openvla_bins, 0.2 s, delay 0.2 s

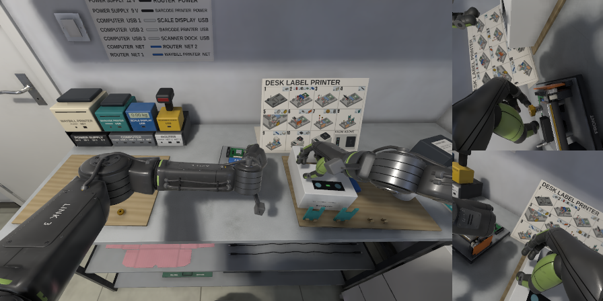R 229 51 541, -26 52 81, -8 -85 52, 29, tips 15 25 125, 23 69 125, 6 69 125, -10 40 66, -22 39 59. L 62 37 648, -41 -2 91, -85 36 -38, 16, tips 15 -25 124, 16 -68 126, 6 -44 74, -10 -40 64, -22 -39 58. Base. Head 0 43. Camera 1381, 0 -72 -69

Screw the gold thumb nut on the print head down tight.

128 128 128 128 128 128 78 128 128 128 128 128 128 128 128 128 128 128 128 128 128 128 130 131 125 128 128 128 43 128 128 128 128 128 128 128 128 128 128 128 128 128 128 128 128 128 128 128 128
